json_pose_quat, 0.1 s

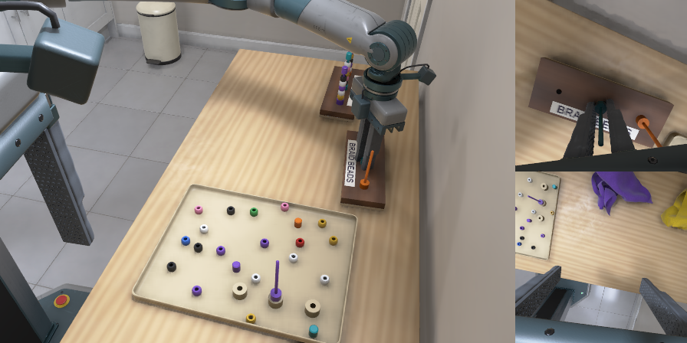R 479 -311 369, 0 0 -100, 0 -100 0, 128. L 758 291 36, 0 1 -100, 47 -88 -1, 18. Base. Camera 669 -450 655, -13 72 -68, 98 18 0
{"right": {"position": [0.479, -0.311, 0.369], "rotation": [0.000, 1.000, 0.000, -0.001], "gripper": 0.128}, "left": {"position": [0.758, 0.291, 0.036], "rotation": [0.004, -0.971, -0.240, 0.001], "gripper": 0.018}, "base": [0.000, 0.000, 0.000]}

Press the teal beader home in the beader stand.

{"right": {"position": [0.479, -0.312, 0.369], "rotation": [0.000, 1.000, 0.000, -0.002]}, "left": {"position": [0.759, 0.291, 0.042], "rotation": [0.004, -0.971, -0.239, 0.000], "gripper": 0.017}}
